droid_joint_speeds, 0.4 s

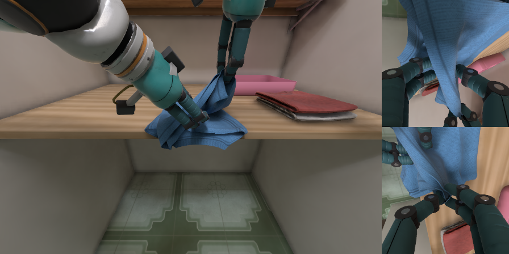R joints 112 54 -71 119 77 -90 89, 485 -63 923, 34 1 -94, 94 2 34, 0, tips 0 -7 147, 12 7 148, -12 5 148. L joints 91 57 -80 138 -157 66 130, 457 5 851, 60 -48 -64, 80 39 46, 25, tips 0 22 145, 12 -21 146, -12 -21 146. Torso joints 396. Base. Head 2 28. Camera 188 3 950, 88 3 -47, 3 -100 0

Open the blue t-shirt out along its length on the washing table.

[0.00, 0.00, 0.00, 0.00, 0.00, 0.00, 0.00, 1.00, 0.000, 0.000, 0.000, 0.000, 0.000, 0.000, 0.000, 0.000, 0.000, 0.00, 0.00, 0.00, 0.00, 0.00, 0.00, 0.00, 0.90, 0.000, -0.012, 0.000, 0.000, 0.015, 0.000, 0.000, 0.011, 0.000, 0.000, 0.000, 0.000, 0.000, 0.00, 0.00]
